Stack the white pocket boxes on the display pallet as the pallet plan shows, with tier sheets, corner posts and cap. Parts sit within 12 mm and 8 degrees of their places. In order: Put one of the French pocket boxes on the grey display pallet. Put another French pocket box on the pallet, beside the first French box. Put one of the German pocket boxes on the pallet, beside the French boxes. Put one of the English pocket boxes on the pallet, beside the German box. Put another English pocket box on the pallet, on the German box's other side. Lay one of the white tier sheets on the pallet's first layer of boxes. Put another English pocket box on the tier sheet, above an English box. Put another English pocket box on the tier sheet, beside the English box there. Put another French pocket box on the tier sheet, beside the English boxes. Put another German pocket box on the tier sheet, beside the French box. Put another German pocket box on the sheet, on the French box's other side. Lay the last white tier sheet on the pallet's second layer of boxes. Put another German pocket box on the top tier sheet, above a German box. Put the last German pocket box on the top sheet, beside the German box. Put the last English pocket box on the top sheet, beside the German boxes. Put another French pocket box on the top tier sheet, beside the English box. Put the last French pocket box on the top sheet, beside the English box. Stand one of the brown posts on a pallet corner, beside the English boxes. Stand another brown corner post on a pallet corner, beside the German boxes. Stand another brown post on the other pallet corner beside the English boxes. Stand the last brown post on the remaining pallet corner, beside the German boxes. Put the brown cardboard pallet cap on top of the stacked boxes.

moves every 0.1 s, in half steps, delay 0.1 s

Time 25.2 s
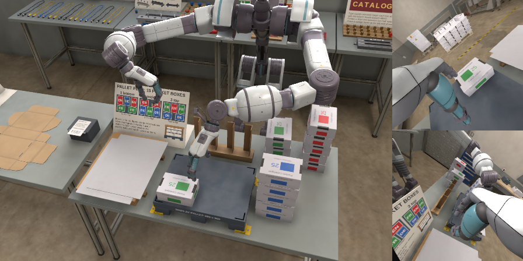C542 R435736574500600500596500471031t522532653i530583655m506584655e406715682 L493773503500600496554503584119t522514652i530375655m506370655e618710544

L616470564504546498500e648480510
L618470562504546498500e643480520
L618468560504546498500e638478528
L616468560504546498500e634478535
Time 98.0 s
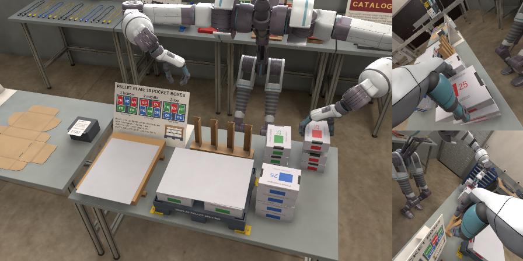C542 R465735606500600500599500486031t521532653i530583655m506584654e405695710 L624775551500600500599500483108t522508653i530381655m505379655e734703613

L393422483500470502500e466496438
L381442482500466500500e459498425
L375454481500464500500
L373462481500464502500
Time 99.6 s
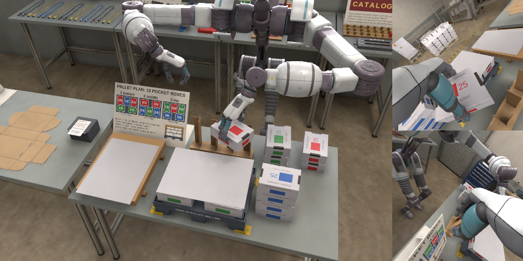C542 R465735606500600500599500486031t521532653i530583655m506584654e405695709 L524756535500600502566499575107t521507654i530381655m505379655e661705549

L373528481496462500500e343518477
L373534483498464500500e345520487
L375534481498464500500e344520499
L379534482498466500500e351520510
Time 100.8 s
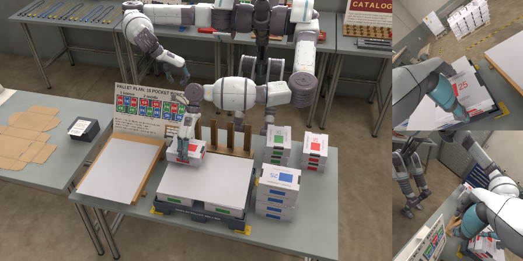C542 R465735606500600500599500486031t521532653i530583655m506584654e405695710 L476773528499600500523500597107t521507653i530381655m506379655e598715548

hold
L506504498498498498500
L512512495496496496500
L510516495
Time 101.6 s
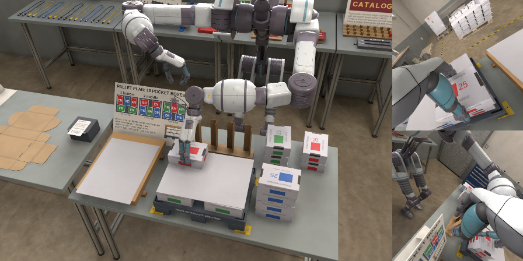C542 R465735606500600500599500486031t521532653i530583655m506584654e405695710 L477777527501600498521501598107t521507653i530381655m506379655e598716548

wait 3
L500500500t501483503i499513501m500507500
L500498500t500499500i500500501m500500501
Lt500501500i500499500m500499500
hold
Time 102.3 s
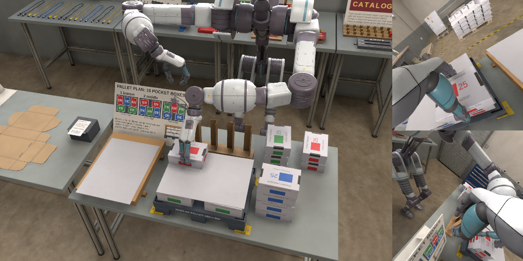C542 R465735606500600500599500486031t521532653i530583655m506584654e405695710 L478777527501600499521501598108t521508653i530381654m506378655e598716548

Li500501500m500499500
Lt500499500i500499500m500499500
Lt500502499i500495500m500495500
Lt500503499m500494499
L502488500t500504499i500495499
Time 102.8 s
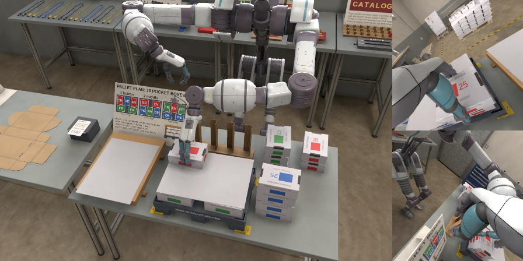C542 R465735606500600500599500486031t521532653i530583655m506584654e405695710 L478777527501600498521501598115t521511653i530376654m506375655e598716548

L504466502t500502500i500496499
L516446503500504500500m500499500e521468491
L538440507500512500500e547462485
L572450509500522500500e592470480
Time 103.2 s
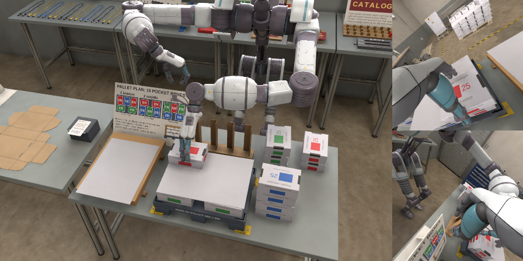C542 R465735606500600500599500486031t521532653i530583655m506584654e405695710 L479771527501600498522502597119t521514652i530370653m506370654e600713547

L603472515502532500500e629484483
L625486517502538500500e657490489
L635494519502540500500e668492500
L637500521502540498500e670498512
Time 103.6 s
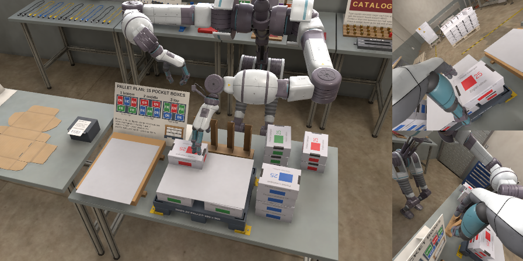C542 R465735606500600500599500486031t521532653i530583655m506584654e405695710 L497764530500600497541502591119t521514652i530370653m506370654e623708544

L635498519502542498500e667498526
L635500521504542498500e668496538
L637502519504542500500e667490550
L639504520504542500500e662490561
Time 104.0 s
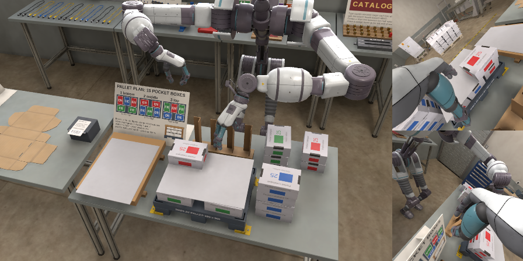C542 R465735606500600500599500486031t521532653i530583655m506584654e405695710 L524764535501600497566502575119t521514652i530370653m506370654e657708548

L639508520504542500500e653488571
L637510521504540498500e643488578
L635512521502540498500e632488585
L635514519502542500500e626490595
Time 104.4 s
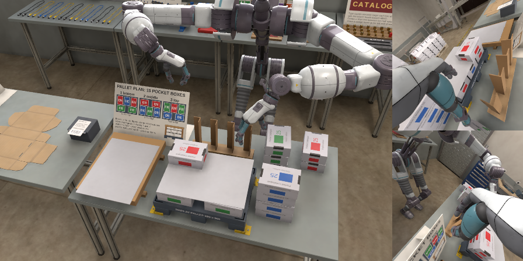C542 R465735606500600500599500486031t521532653i530583655m506584654e405695710 L552765539500600498585501553119t521514652i530370653m506370654e689705562

L637516519504542500500e614488598
L637516519504540498500
L637516519502540498500
L635516519502540498500
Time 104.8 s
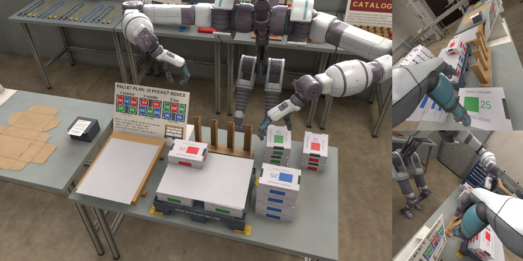C542 R465735606500600500599500486031t521532653i530583655m506584654e405695710 L576767543500600498596501529119t521514652i530370653m506370654e713703582

L635516519504542498500
L635520519504542498500
L635528519504540498500
L621546518502536498500
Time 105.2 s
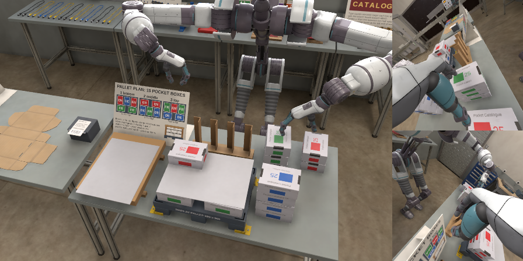C542 R465735606500600500599500486031t521532653i530583655m506584654e405695710 L606770548499600498600500497119t521514652i530370653m506370654e728703601

L599566515502530496500
L569576511502522496500
L542570505502512496500
L522550502502506498500
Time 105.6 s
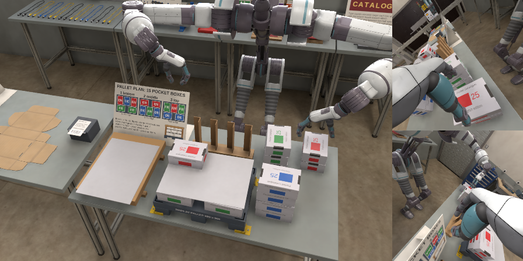C542 R465735606500600500599500486031t521532653i530583655m506584654e405695710 L625780551500600499597500477119t521514652i530370653m506370654e734703612

L508526501
hold
hold
hold
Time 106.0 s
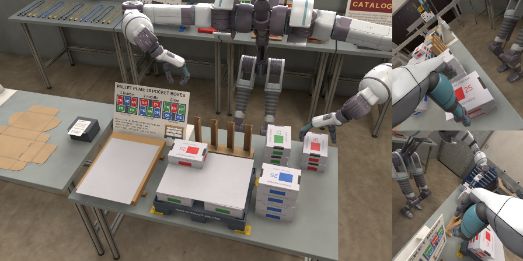C542 R465735606500600500599500486031t521532653i530583655m506584654e405695710 L629788551500600500596500473119t521514652i530370653m506370654e733704611

L502500500
hold
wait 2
L496516504500498500500
L494530506
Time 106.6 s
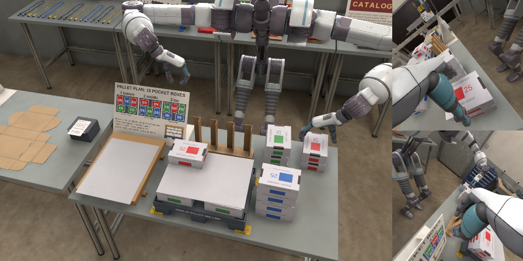C542 R465735606500600500599500486031t521532653i530583655m506584654e405695710 L630788551500600500596500473119t521514652i530370653m506370654e733704612

L495542508500498500500e497502492
L498542502
L500534500
L500526502
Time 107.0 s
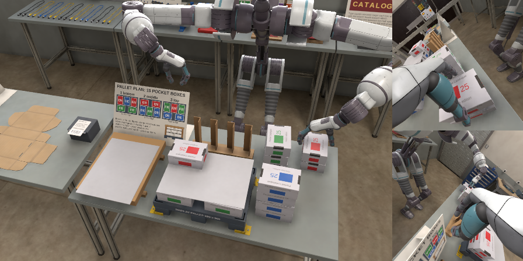C542 R465735606500600500599500486031t521532653i530583655m506584654e405695710 L629796552500600500597500475119t521514652i530370653m506370654e733705610

hold
L498506500
hold
L500500500
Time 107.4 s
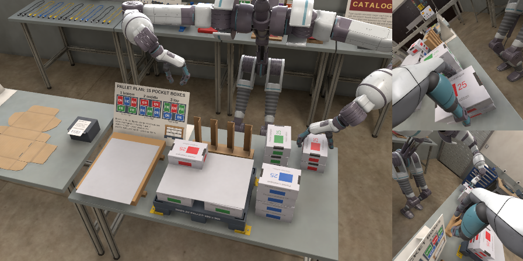C542 R465735606500600500599500486031t521532653i530583655m506584654e405695710 L629799552500600500597500475119t521514652i530370653m506370654e732706609

hold
Lt500493501i499507501m500504500
Lt500491501i499509501m500505500
Lt500492501i500507501m500505500
Lt500499500i500501500m500506500
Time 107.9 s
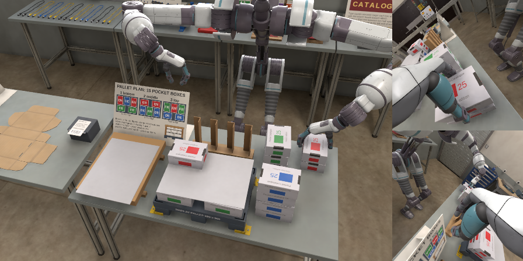C542 R465735606500600500599500486031t521532653i530583655m506584654e405695710 L629799552500600500597500475113t521508653i530376654m506373654e732706609

Lm500505500
Lm500501500
Lt500485503i500509502m500503501
Lt501470503i500517503m500508501
Lt502459501i500525502m500513500
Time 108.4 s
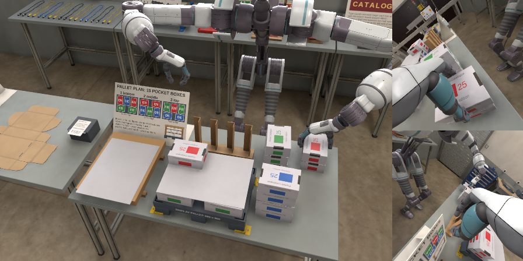C542 R465735606500600500599500486031t521532653i530583655m506584654e405695710 L629799552500600500597500474109t521507653i530378655m506377654e732706609

hold
Lt501462500
Lm500513500
Li499524502
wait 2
L496478500500498500500
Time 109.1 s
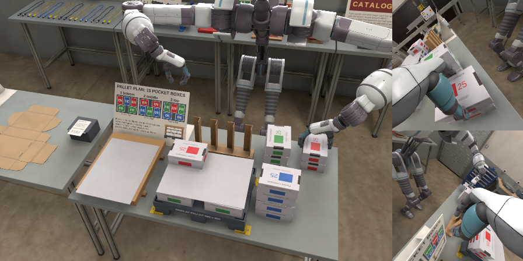C542 R465735606500600500599500486031t521532653i530583655m506584654e405695710 L629799552500600500597500475106t521504653i530379655m506378655e732706609

L490452497500496500500
L478414492500492500500
L469384490500486500500
L455370483500480500500
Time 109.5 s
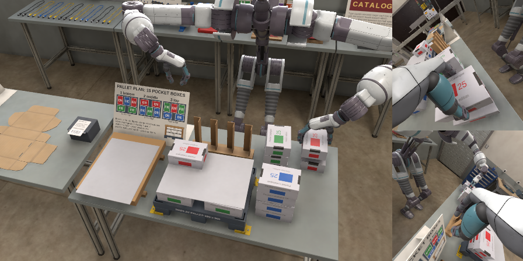C542 R465735606500600500599500486031t521532653i530583655m506584654e405695710 L626788551500600500598500478106t521504653i530379655m506378655e733704610

L443378478500476500500
L422398471500466500500e483486463
L402418463500458500500e468490442
L385442458500452502500e453492423
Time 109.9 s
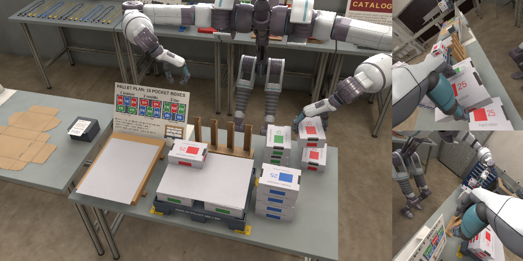C542 R465735606500600500599500486031t521532653i530583655m506584654e405695710 L613766546501600500600499499106t521504653i530379655m506378655e731701607

L379460456500448502500e444494414
L375468455498446502500e434494407
L373466455498446502500e423492402
L373468455498446502500e413492400
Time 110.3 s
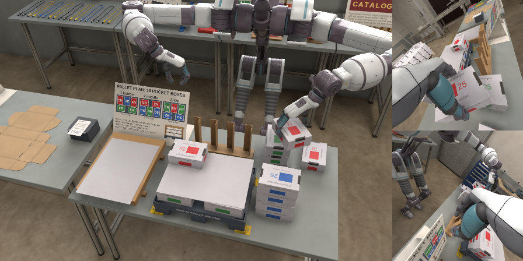C542 R465735606500600500599500486031t521532653i530583655m506584654e405695710 L592759538501600501595499531106t521504653i530379655m506378655e720700590

L375466455496446502500e397490399
L375470455496446500500e387492400
L373468453496446500500e374488403
L373476453498446502500e358488408
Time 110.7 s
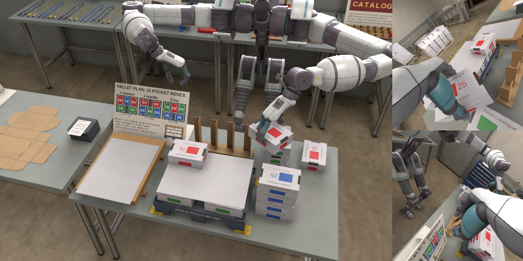C542 R465735606500600500599500486031t521532653i530583655m506584654e405695709 L564752528501600501573499568106t521504653i530379655m506377655e699698569

L375490455498446500500e353494418
L383520458496450500500e351508430
L392544460496454500500e358520444
L416582470498462498500e382542462
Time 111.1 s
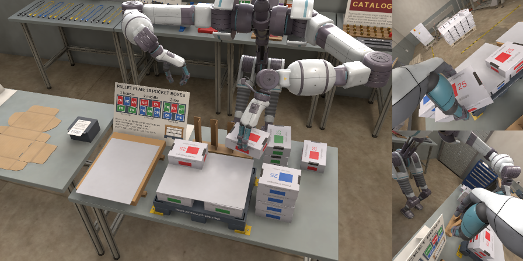C542 R465735606500600500599500486031t521532653i530583655m506584654e405695710 L539753519500600501544499590106t521504653i530379655m506377654e670697552

L435592477496472500500e407550478
L461586487496482500500e439544488
L478566492498490500500e464536494
L492532495e484520499
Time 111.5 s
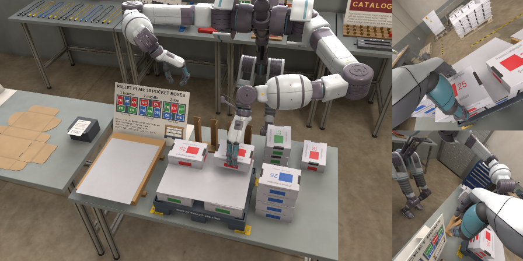C542 R465736606500600500599500486031t521532653i530583655m506584654e405695710 L527770514500600501526499597106t521504653i530379655m506377655e651706546

L498510500498498500500e494506500
Le498498500
hold
hold
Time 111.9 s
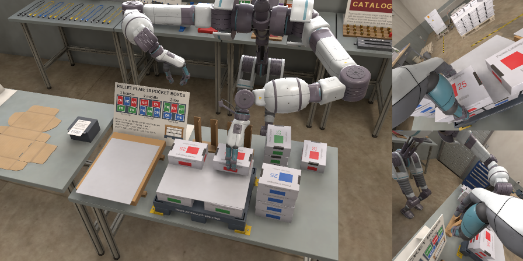C542 R465735606500600500599500486031t521532653i530583655m506584654e405695710 L526774514500600500525500597106t521504653i530379655m506377655e648709546

hold
hold
hold
L504504498498500498500
L506514494
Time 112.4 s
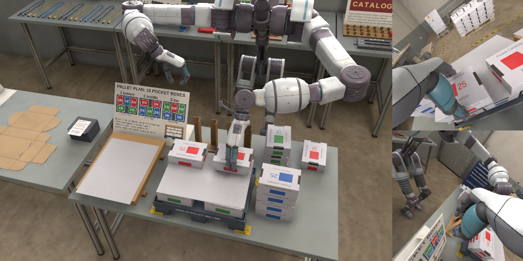C542 R465735606500600500599500486031t521532653i530583655m506584654e405695710 L526774514500600500525500597106t521504653i530379655m506377655e648709546

L506518494
L502512496
hold
hold
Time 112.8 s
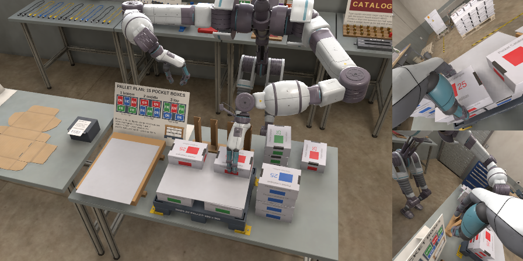C542 R465735606500600500599500486031t521532653i530583655m506584654e405695710 L527777513501600499525500597106t521504653i530379655m506377655e649711546

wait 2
L500502500t501482502i500512502m500507500
Lt501500500i500501500m500501500
Lt500501500i500499500m500499500
hold
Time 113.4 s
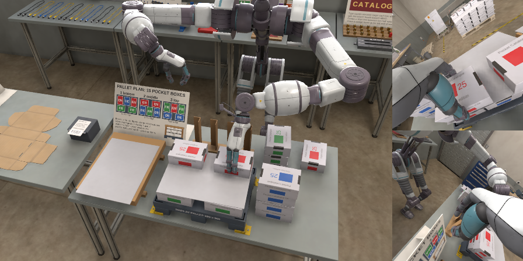C542 R465735606500600500599500486031t521532653i530583655m506584654e405695710 L527777513501600499525500597109t521506653i530378654m506377654e649711546

L500500502i500500501m500499500
Lt500500501i500499500m500499500
L500500500500500498500t500502501i500499501m500495500
Lt501507498i500497499m500493500
L500490500t501507498i500495499m500496500
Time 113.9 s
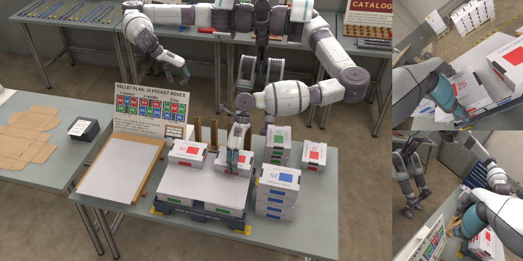C542 R465735606500600500599500486031t521532653i530583655m506584654e405695710 L527777513501600499525501597113t521508653i530375654m506375654e648711546

L500472500t501505498i500495498e502480498
L500440500t500501500i500498499e502462496
L500412500t500499500i500501500e502452496
L500400502e502450498
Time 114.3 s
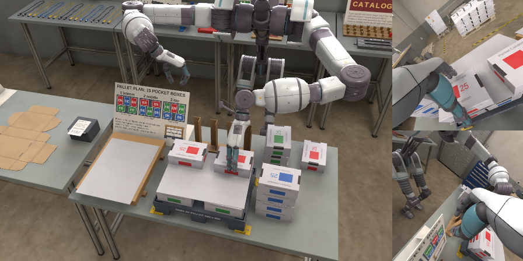C542 R465735606500600500599500486031t521532653i530583655m506584654e405695710 L527772513502600499525500597119t522515651i530372654m506370654e649707546

L500396500e500448500
L500414500e500456500
L500440498e498470500
L498470500e498484500
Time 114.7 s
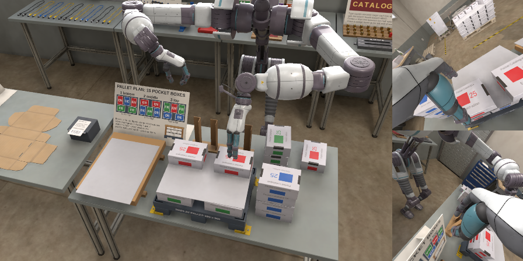C542 R465735606500600500599500486031t521532653i530583655m506584654e405695710 L527753513502600499525501597119t522514651i530375655m506370654e649697546

L498484498
hold
hold
hold
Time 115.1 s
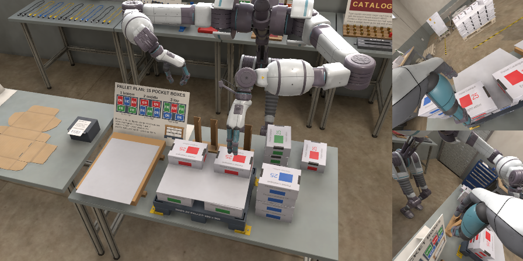C542 R465735606500600500599500486031t521532653i530583655m506584654e405694710 L527748513502600499525500597119t522514651i530375655m506370654e649695546

L500500500 B500499500
B502497501
B504493504
B507488506
B510483508
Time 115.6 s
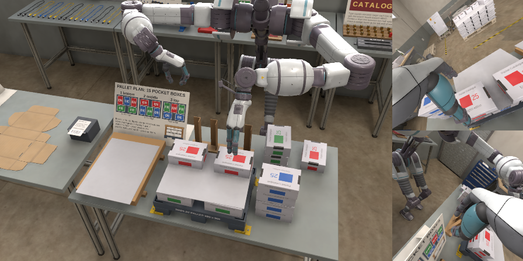C542 R464735605500600500599500486031t521532653i530583655m506584654e404694709 L527747512502600499524500597119t522514651i530375655m506370654e648695546

B513479510
B516475513
B518472515
B520469516
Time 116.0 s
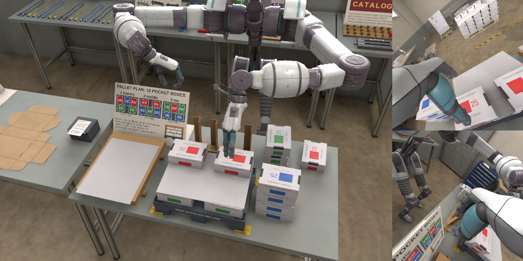C542 R456735599500600500599500490031t521532653i530583655m506584654e394694701 L522747508502600499521500598119t522514651i530375655m506370654e643695545

B521466517
B522463518
B523462519
B525461520
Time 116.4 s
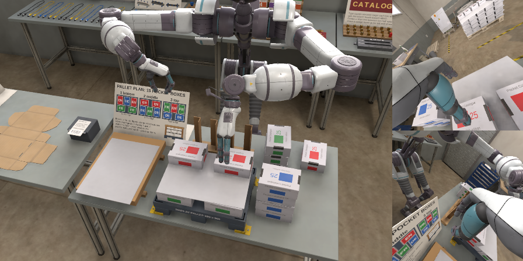C542 R445735588500600500600500495031t521532653i530583655m506584654e379694688 L516748500502600499516500599119t522514651i530375655m506370654e635695544

B525460520
B525460520
B524461520
B524463519
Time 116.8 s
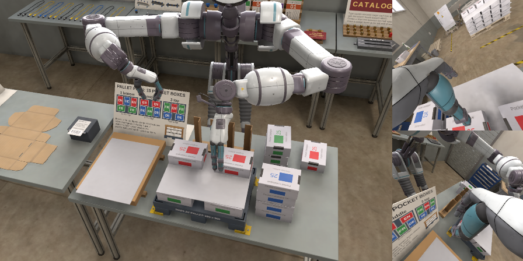C542 R434735576500600500600500500031t521532653i530583655m506584654e361694671 L509748493502600500511500599119t522514651i530375655m506370654e625695542

B523464518
B521466517
B519469516
B517472514
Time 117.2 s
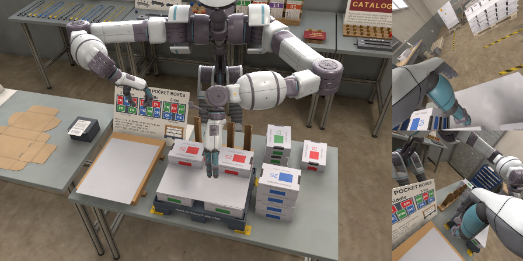C542 R423735562500600500600500505031t521532653i530583655m506584654e346694654 L502748483502600500505500600119t522514651i530375655m506370654e616695539

B515475512
B513479511
B510484509
B507489506
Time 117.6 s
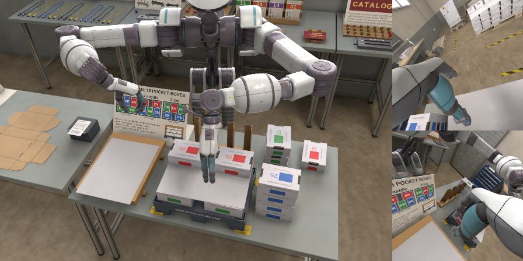C542 R416735554500600500600500509031t521532653i530583655m506584654e336694642 L499748478502600500502500600119t522514651i530375655m506370654e610695538

B504493503
hold
hold
hold
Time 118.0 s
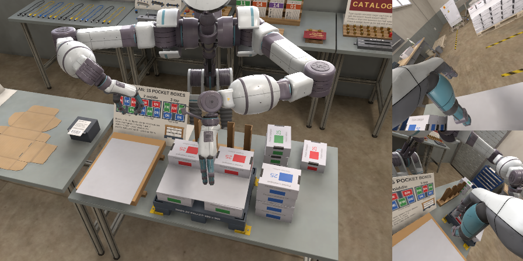C542 R415735552500600500600500510031t521532653i530583655m506584654e333694638 L498748476502600500501500600119t522514651i530375655m506370654e608695537

hold
hold
hold
hold
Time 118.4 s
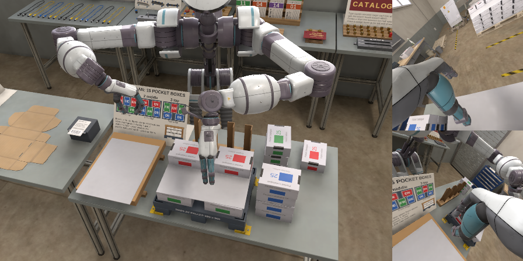C542 R415735552500600500600500510031t521532653i530583655m506584654e333694639 L498748476502600500501500600119t522514651i530375655m506370654e608695537

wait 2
L502500502500502500500
L513504513500508500500
L530508526500518500500
L555514546500530500500
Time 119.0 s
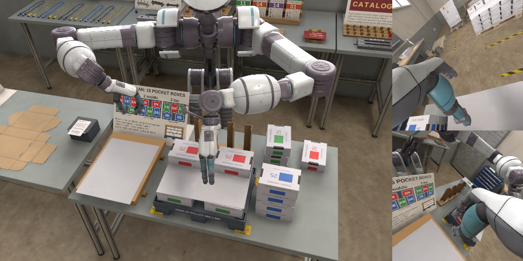C542 R415735552500600500600500510031t521532653i530583655m506584654e333694639 L499748477502600500503500600119t522514651i530375655m506370654e610695538

L574518561500540502500e610512566
L587522572500548502500e621512583
L591522578502552502500e620512594
L589524580502552500500e617512602
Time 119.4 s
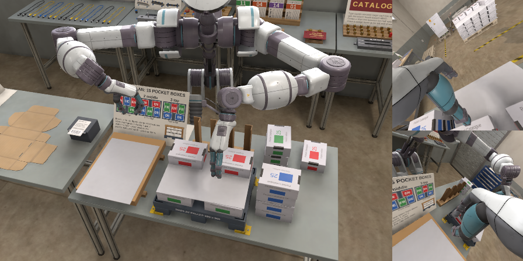C542 R415735552500600500600500510031t521532653i530583655m506584654e333695639 L512751488502600498529501596119t522514651i530375655m506370654e629697549

L589524578502552500500e611510610
L589524578504552500500e599508611
L591522576504552502500e590504616
L591526578504552502500e578506616
